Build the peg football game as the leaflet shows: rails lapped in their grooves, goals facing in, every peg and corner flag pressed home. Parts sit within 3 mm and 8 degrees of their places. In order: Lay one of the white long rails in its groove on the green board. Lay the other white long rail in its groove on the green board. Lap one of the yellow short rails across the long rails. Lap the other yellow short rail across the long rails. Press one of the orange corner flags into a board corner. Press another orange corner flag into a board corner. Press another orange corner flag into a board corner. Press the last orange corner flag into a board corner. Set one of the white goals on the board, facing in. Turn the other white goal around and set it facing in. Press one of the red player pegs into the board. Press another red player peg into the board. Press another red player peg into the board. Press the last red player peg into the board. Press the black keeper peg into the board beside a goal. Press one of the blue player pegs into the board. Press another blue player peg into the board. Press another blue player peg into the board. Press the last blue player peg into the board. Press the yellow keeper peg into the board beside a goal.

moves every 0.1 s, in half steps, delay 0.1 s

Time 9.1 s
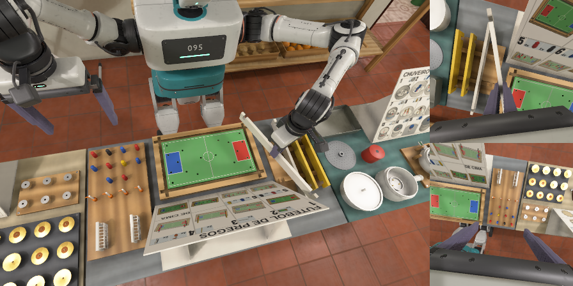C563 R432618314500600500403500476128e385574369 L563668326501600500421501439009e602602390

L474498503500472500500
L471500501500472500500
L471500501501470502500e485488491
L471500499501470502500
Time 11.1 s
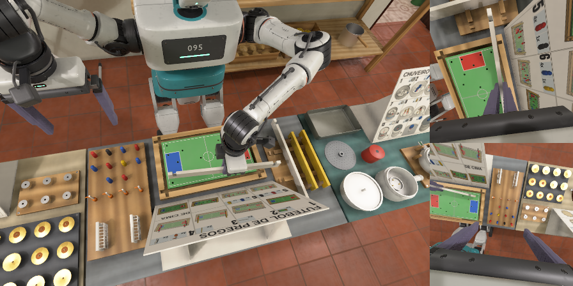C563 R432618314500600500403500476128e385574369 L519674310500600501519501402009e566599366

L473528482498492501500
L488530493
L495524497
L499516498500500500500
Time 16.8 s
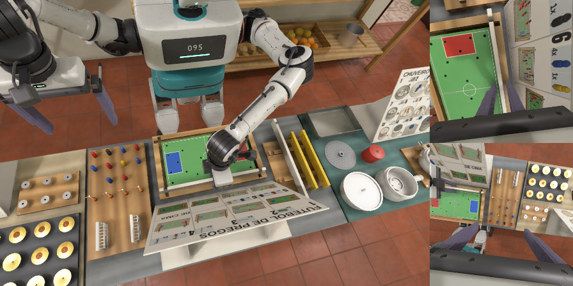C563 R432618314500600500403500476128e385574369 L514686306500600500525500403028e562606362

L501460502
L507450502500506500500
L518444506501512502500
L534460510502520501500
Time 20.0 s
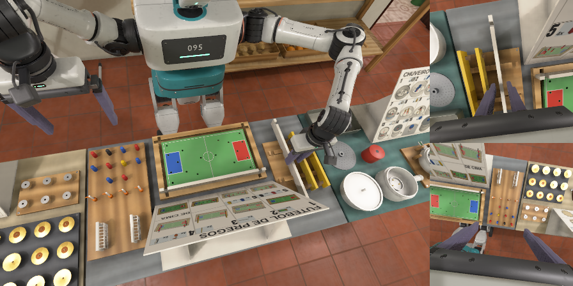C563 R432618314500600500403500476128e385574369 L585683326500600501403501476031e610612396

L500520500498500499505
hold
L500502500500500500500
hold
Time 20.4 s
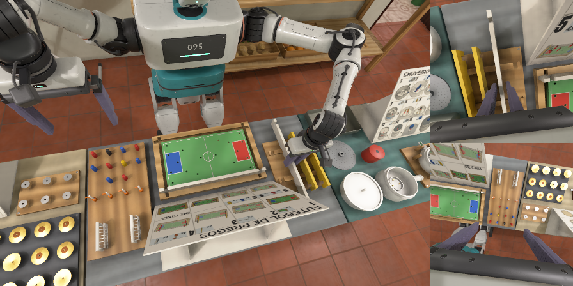C563 R432618314500600500403500476128e385574369 L585687326501600500403501476026e610613396

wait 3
L501500502500500500489
L501500504500500500474
hold
L501498502
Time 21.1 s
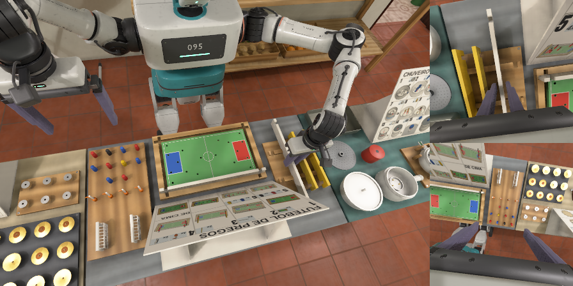C563 R432618314500600500403500476128e385574369 L585687326501600500403501476026e611613397

hold
L500500500
hold
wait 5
L500494500
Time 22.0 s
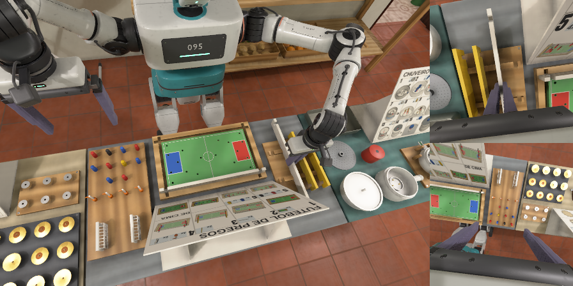C563 R432618314500600500403500476128e385574369 L585687326501600500403501476009e611613397

L500486500
L500474500
L502464499
L502452499
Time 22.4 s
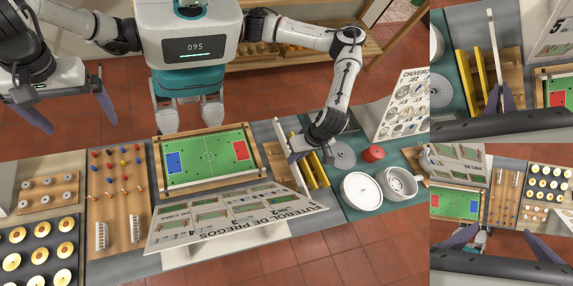C563 R432618314500600500403500476128e385574369 L585683326501600500403501476009e610612397

L498444501
L487444507502492499500e493474504
L478450512500482500500
L471466514500476500500
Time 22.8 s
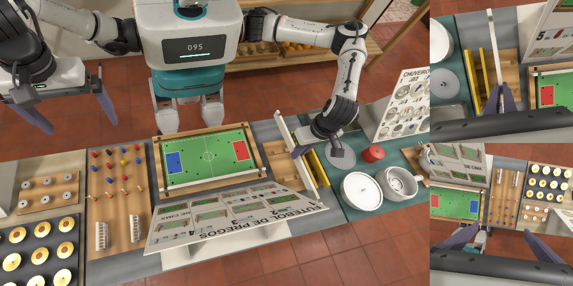C563 R432618314500600500403500476128e385574369 L583671327501600500404501471009e610608398

L467482515501474502500
L465494515501472502500
L465498515500472500500
L465498515500472500500
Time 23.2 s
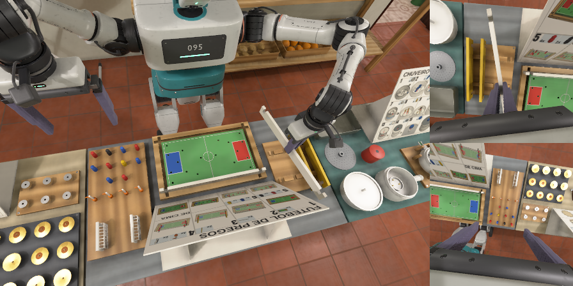C563 R432618314500600500403500476128e385574369 L576668331501600500412501452009e609605398

L465498515501472502500e494486500
L465498515501472502500
L465498515502472499500
L463498516501472502500
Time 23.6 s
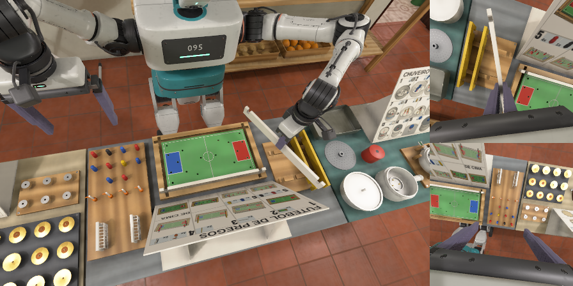C563 R432618314500600500403500476128e385574369 L568667335501600500426501433009e607602398

L463498516501472502500
L465498515500472500500
L463498516500472500500
L458500515501472502500
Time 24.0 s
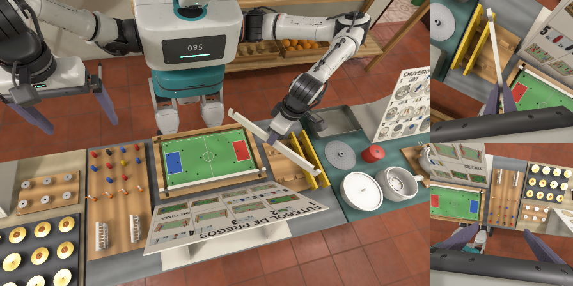C563 R432618314500600500403500476128e385574369 L561667338500600500440501420009e606600397

L455502516501472502500
L450504515500472500500
L448504515500472500500e477478483
L444504515501472502500
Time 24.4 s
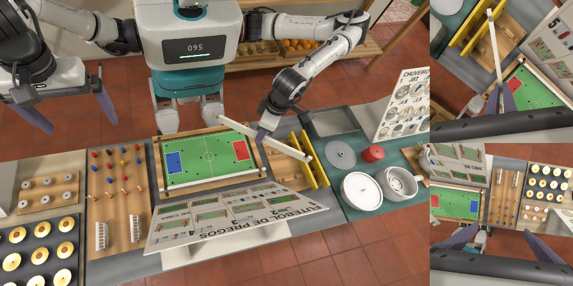C563 R432618314500600500403500476128e385574369 L550668341500600500459500409009e604598395

L442504515501472502500
L442506515500472500500
L442506515500472500500
L444504515501472502500
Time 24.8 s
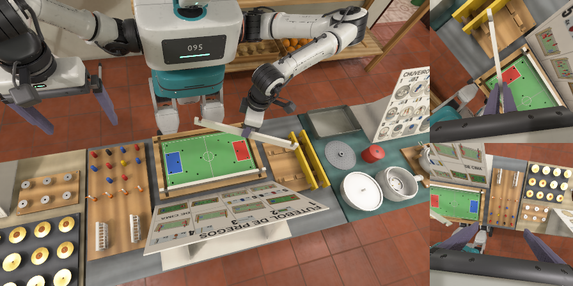C563 R432618314500600500403500476128e385574369 L538669345500600501480501402009e598594390

L444504515501472502500
L444504515500472500500
L442506515500472500500e458476480
L440508516500474500500
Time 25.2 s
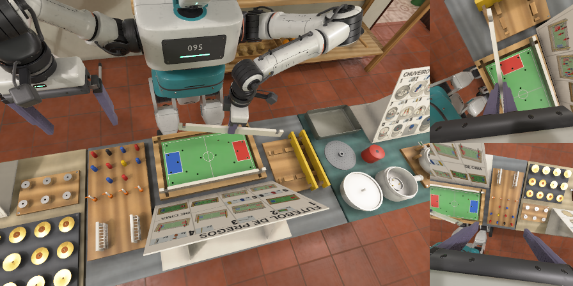C563 R432618314500600500403500476128e385574369 L524670349500600501504501400009e588589384

L438510514501476502500
L437514510501480502500
L438518508500486500500e437472481
L444522506500488500500e421448498
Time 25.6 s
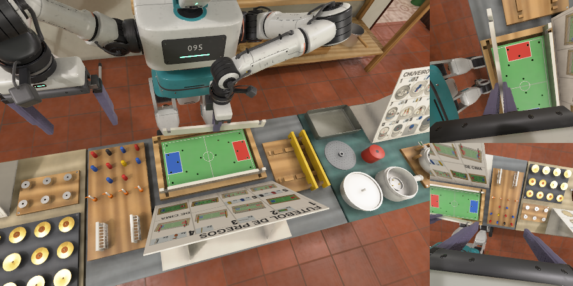C563 R432618314500600500403500476128e385575369 L512673352500600501518501402009e580586380

L452526506498490501500e420444508
L470530504499494502500e442466507
L488530501
L498522499e483498496
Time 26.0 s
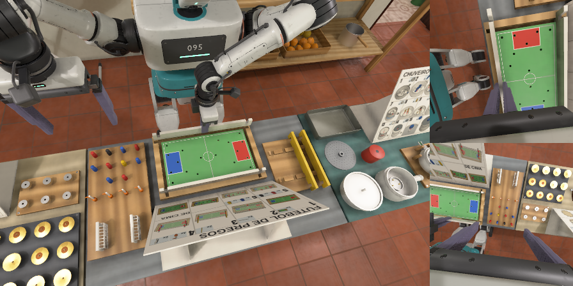C563 R431618314500600500403500476128e385574369 L503679353500600501524501403009e564577380

L500514500500500500500
L500506500
hold
hold
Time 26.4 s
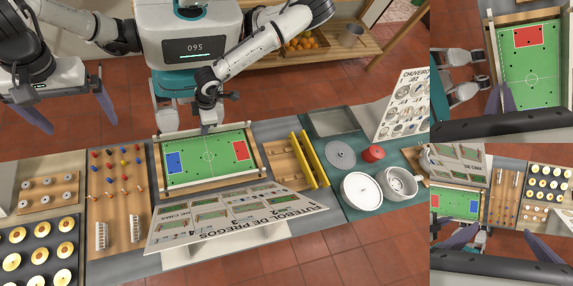C563 R432618314500600500403500476128e385574369 L503682353499600501524501403009e561576379

L500500500
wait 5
L500502500
L498502501
L498504501499498498500
hold
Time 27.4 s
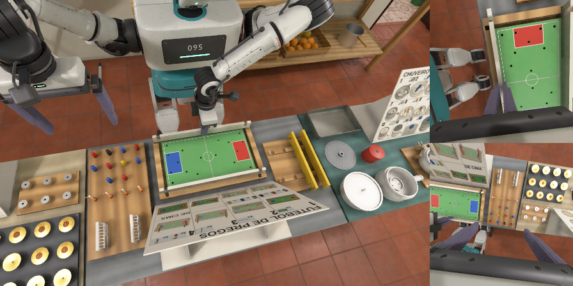C563 R432618314500600500403500476128e385574369 L503682353500600501524501403009e561577379

hold
L500500500
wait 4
L499502498500502500500
hold
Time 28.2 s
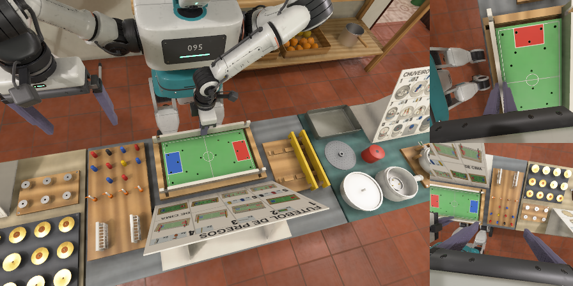C563 R432618314500600500403500476128e385574369 L502683352500600500524500403009e560577379

L500500500
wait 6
L499500498
hold
hold
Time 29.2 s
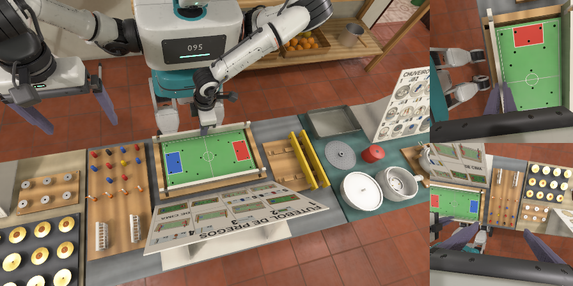C563 R432618314500600500403500476128e385574369 L502683352500600500524500403009e560577379

hold
L500502500
hold
L500502500
hold
L500502500
L500504500
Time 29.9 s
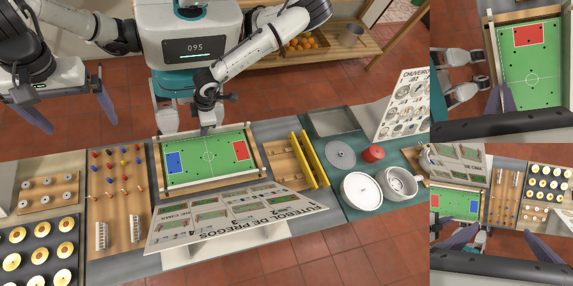C563 R432618314500600500403500476128e385574369 L502683352500600500524500403009e560577379

L500506500e494498502
L500500500
hold
hold
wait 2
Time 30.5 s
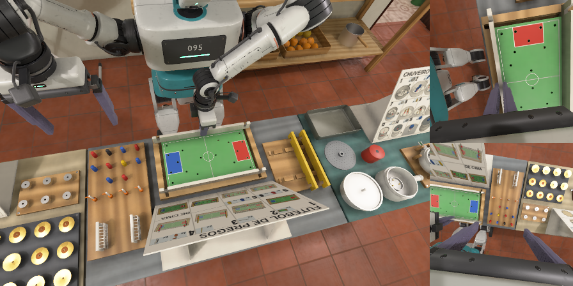C563 R432618314500600500403500476128e385575369 L502683352500600500524500403009e560576379

hold
hold
L501500502
hold
L501500502502498499500
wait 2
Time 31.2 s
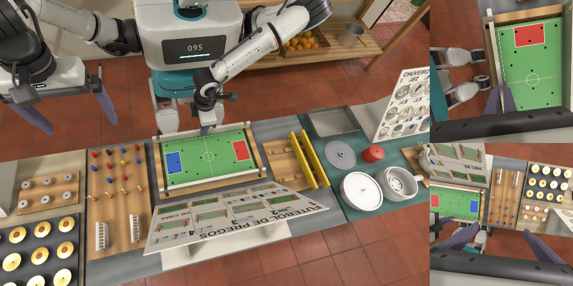C563 R432618314500600500403500476128e385575369 L502683353500600501525501403009e560577379

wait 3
L502500499499500498500
hold
hold
L500502500
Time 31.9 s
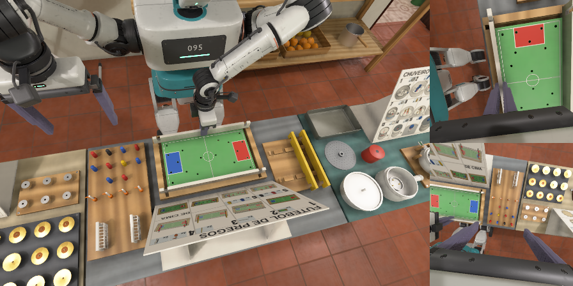C563 R432618314500600500403500476128e385575369 L502684353501600501525501403009e560576379

hold
L500502500
L500502500
L500504500
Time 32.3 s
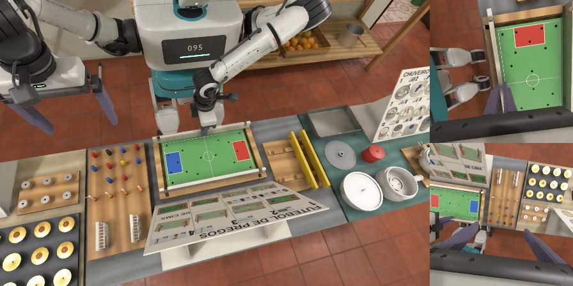C563 R432618314500600500403500476128e385575369 L503684353501600501525501403009e559577379

L500504500
L500504500e496496501
L500504500
L500504500
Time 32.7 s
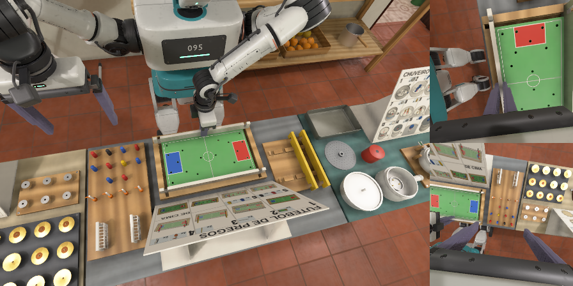C563 R432618314500600500403500476128e385574369 L502685353501600501525501403009e558576379

L500504500
L500504500
L500504500
L500504500
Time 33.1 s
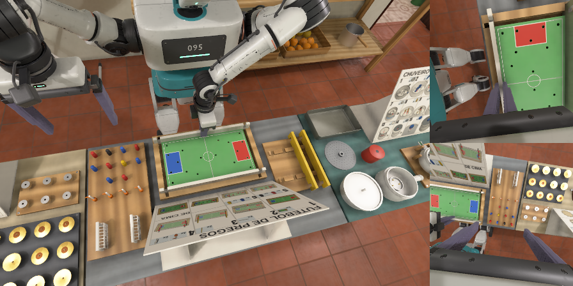C563 R432618314500600500403500476128e385574369 L502686352500600501525501403009e558577378

L500504500500500500500
hold
hold
L500502500500500500519
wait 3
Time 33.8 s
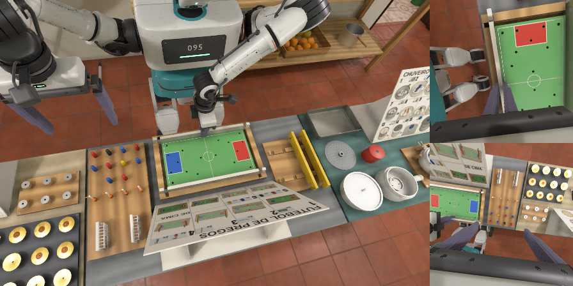C563 R432618314500600500403500476128e385574369 L502686352500600501525501403022e559577378

hold
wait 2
L500490500
L500480500
L500466500e506486515
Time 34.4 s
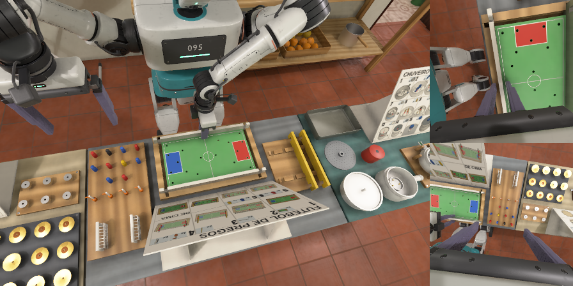C563 R432618314500600500403500476128e385574369 L502685352500600501525501403028e559576379

L504456499500502500500
L515448496500508500500
L531448494502514499500
L549466489500522500500
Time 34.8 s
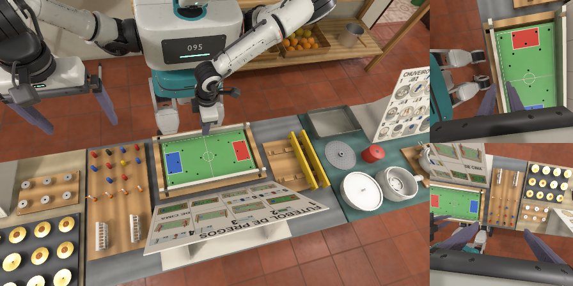C563 R431618314500600500403500476128e385574369 L505675352500600500521500402028e565574384

L562488486500530500500
L569500486502534499500e557516514
L571502488502532499500
L567500487499532498500
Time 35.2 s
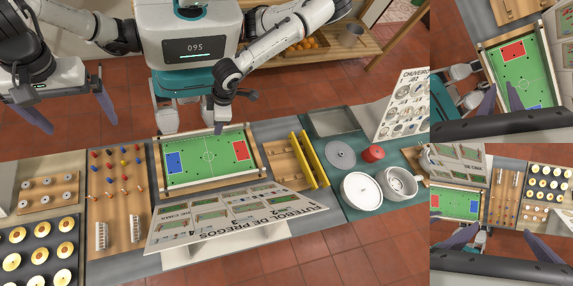C563 R432618314500600500403500476128e385574369 L517672349500600501501501400028e575576386

L567500487499532498500
L567498487499532498500
L566498485500532500500
L566500485500532500500
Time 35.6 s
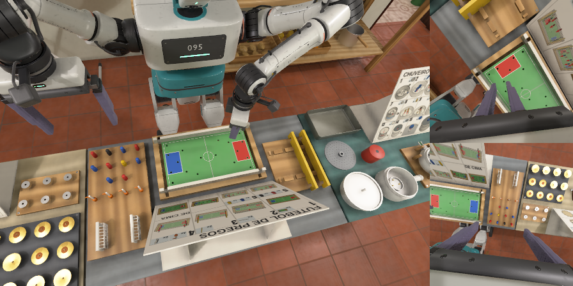C563 R432618314500600500403500476128e385574369 L531672346500600501477501403028e587581390

L568500484499532498500e537520523
L568498484499534498500
L568496484499534498500
L569500486500532500500
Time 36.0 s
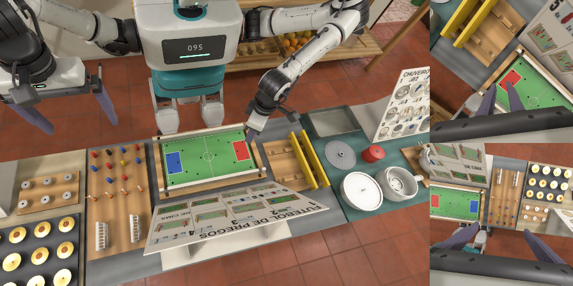C563 R431618314500600500403500476128e385574369 L548671342500600500451500413028e599588396

L567502487500532500500
L566500485499532498500e521516519
L566498485499532498500
L566498485499532498500
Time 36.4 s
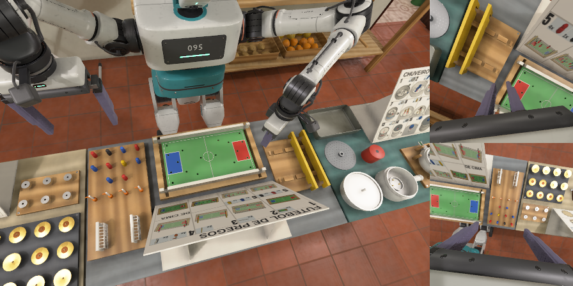C563 R432618314500600500403500476128e385574369 L561672339500600500433500425028e603592400

L569500486499532498500
L567500487499532498500
L567498487499534498500
L566498485500534500500e510512508
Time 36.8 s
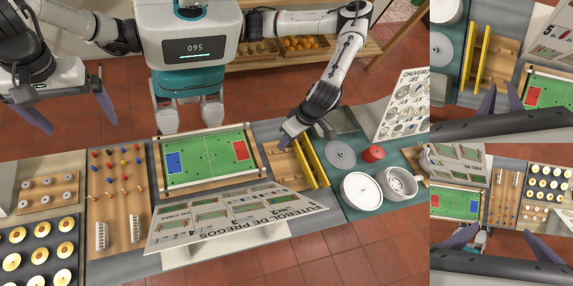C563 R432618314500600500403500476128e385574369 L576671336500600500417500444028e608597403

L566500485500532500500
L566504485499532498500
L564514483499530498500
L543538483499520498500
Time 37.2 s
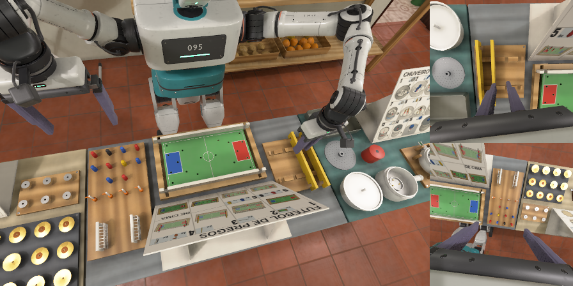C563 R432618314500600500403500476128e385574369 L592672332500600500405500469028e611601405

L519560485499508498503
L506560490
L501548498
L500534500500500500500
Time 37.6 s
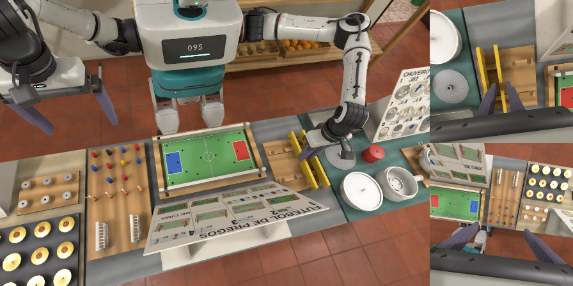C563 R432618314500600500403500476128e385574369 L596682329501600500403501475028e611605402

L500522500500500500495
L500510500e504512499
hold
L500500500500500500505
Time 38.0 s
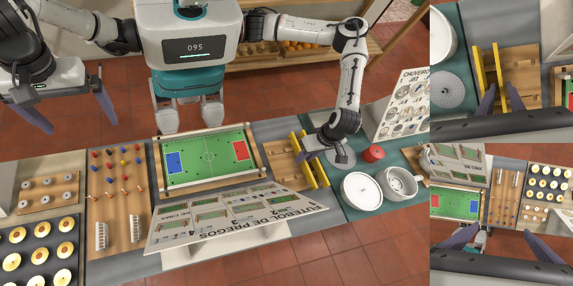C563 R432618314500600500403500476128e385574369 L597687329501600500403501475031e612608402

hold
hold
hold
L500500500500500500474
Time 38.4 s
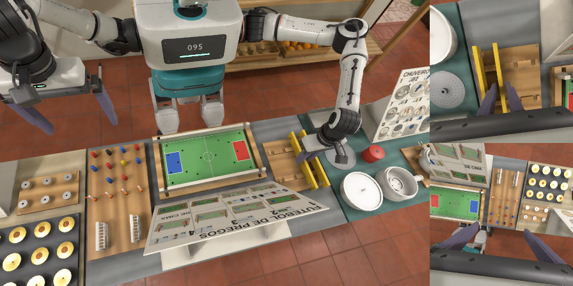C563 R432618314500600500403500476128e385574369 L597687329501600500403501475026e612609402

hold
hold
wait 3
L498492501
L500484500
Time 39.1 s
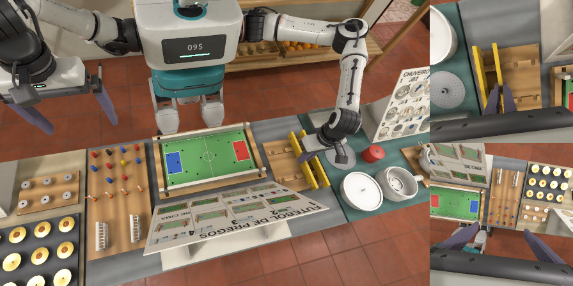C563 R432618314500600500403500476128e385574369 L597687329501600500403501475009e612609402

L500474500
L500464500
L497452503
L491446506
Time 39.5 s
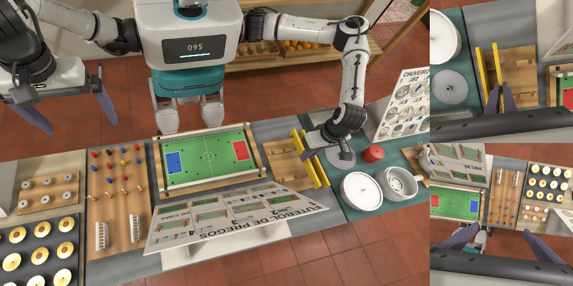C563 R432618314500600500403500476128e385574369 L596681329501600500403501475009e612607402

L475454517
L459466525e498480515
L448482532
L445492535
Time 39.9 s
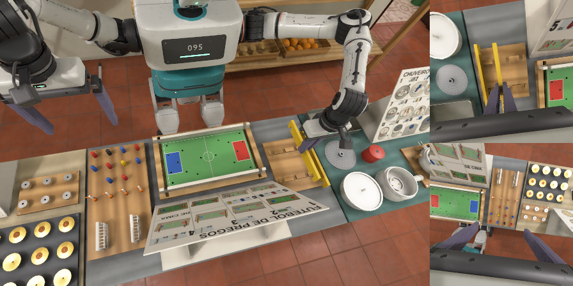C563 R432618314500600500403500476128e385574369 L590672333501600499403501475009e612603405

L445498535
L443498535501502502500
L440498530
L440498522e490484492
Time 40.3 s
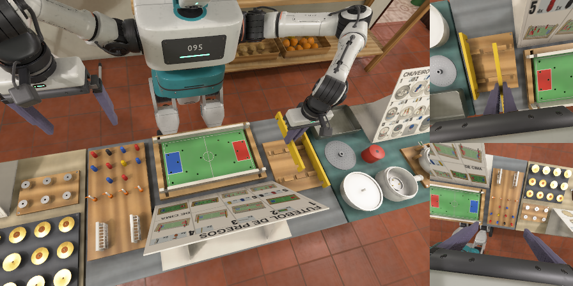C563 R432618314500600500403500476128e385574369 L578671341501600499403501476009e612602408

L436500508
L435502496
L433502488
L434504484
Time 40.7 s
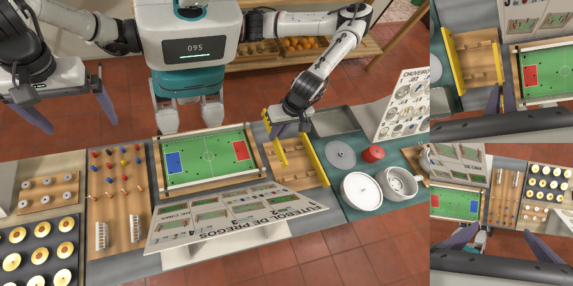C563 R432618314500600500403500476128e385575369 L562671342501600500403501476009e607598401

L438504483e469482459
L445506485
L458512490
L476520494
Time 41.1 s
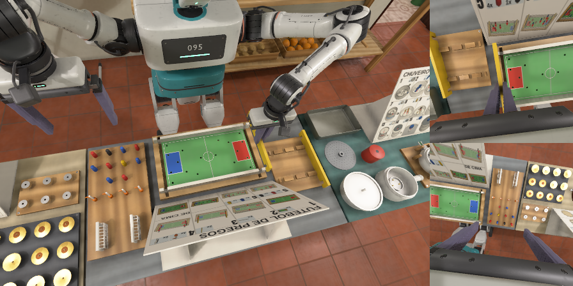C563 R431618314500600500403500476128e385574369 L551672339501600500403501476009e602595394

L489520497
L498516501
L500508500
hold
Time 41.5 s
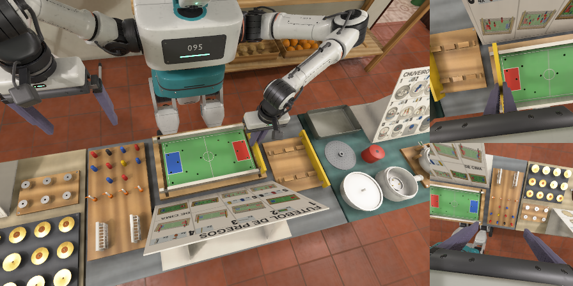C563 R432618314500600500403500476128e385574369 L549676339501600500403500476009e601596392

hold
L500500500
L500502500
L500506500
L500508500
L500510500
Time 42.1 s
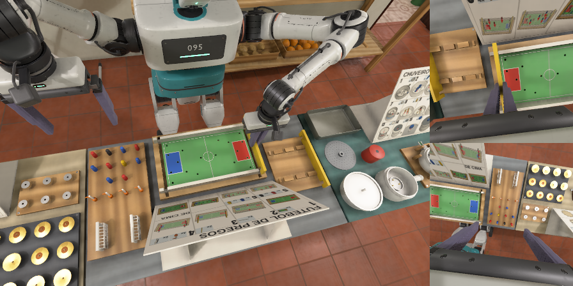C563 R432618314500600500403500476128e385574369 L548677339501600500403500476009e601597391

L500510500
L500510500
L500510500
L500510500
